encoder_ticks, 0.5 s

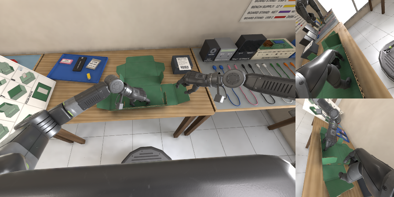R joints 83 72 -108 115 112 -17 -41, 409 -201 913, 16 26 -95, 51 81 30, 22, tips 15 21 125, 15 72 125, 7 44 74, -10 40 66, -21 39 59. L joints 43 29 -64 94 71 -59 -38, 400 19 793, 2 -1 -100, -6 100 -1, 41, tips 14 -9 119, 15 -87 121, 6 -43 74, -10 -40 66, -21 -39 59. Torso joints 328. Base. Head -3 58. Camera 66 -4 1404, 52 -3 -85, -6 -100 0
2993,2869,816,3355,3320,1855,1578,22,15,21,125,15,72,125,7,44,74,-10,40,66,-21,39,59,2542,2376,1315,3115,2851,1377,1621,41,14,-9,119,15,-87,121,6,-43,74,-10,-40,66,-21,-39,59,328,0,0,2048,2008,2704

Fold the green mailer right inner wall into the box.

2814,2787,1056,3063,3709,1458,1022,21,15,22,125,15,72,125,7,44,74,-10,40,66,-21,39,59,2537,2367,1303,3094,2845,1376,1612,47,12,-9,120,16,-97,122,6,-44,74,-10,-40,66,-21,-39,60,327,0,0,2048,2009,2704
